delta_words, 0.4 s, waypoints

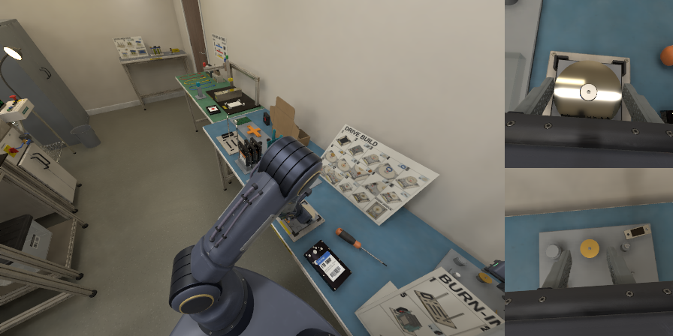R 812 654 129, 49 82 29, 51 0 -86, 47. L 238 688 393, 56 76 33, 51 0 -86, 92. Camera 736, 0 71 70, 100 0 0

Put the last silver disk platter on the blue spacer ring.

R right 0 L down 3 near 1 tipnear 1 tipleft 1 open 15
